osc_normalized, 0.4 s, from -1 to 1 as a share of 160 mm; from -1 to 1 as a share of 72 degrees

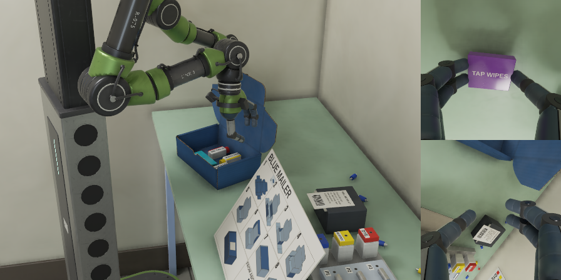R 302 -215 248, 45 13 -88, 75 47 46, 40, tips 0 -29 146, 12 28 147, -12 28 146. L 508 270 46, -3 -2 -100, -25 -97 3, 55, tips 0 35 145, 12 -36 147, -12 -37 147. Base. Camera -442 -1515 1043, 38 79 -48, 90 -44 0

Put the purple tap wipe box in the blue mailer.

[-0.001, 0.003, 0.000, 0.000, -0.001, -0.005, 0.37, 0.000, 0.000, 0.000, 0.000, 0.000, 0.000, 0.000, 0.000, 0.000, 0.001, -0.001, 0.020, -0.007, -0.001, -0.002, 0.40, 0.000, -0.056, -0.020, 0.000, 0.063, -0.020, 0.000, 0.059, -0.020, 0.000, 0.000, 0.000]
